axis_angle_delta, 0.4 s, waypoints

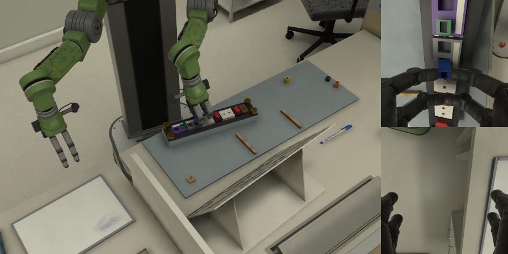R 407 -428 92, 0 0 -100, 97 25 0, 126, tips 18 -74 147, 18 74 147, -18 74 147, -18 -74 147. L 446 35 69, 18 17 -97, -98 0 -18, 11, tips 19 13 131, 18 -14 130, -18 -6 130, -18 6 130. Base. Camera 1370 -361 1129, -63 24 -74, 37 93 -2

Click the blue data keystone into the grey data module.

right position: 0.0 0.0 0.0; index: 0.0 0.0 0.0; middle: 0.0 0.0 0.0; ring: 0.0 0.0 0.0
left position: 0.1 -0.2 -0.1; rotation: 0.74 0.67 -0.01 6.9; gripper: 0.0; thumb: 0.0 -0.7 -0.4; index: 0.0 1.1 -0.6; middle: 0.0 1.0 -0.7; ring: 0.0 -1.0 -0.7
base: 0.0 0.0 0.0
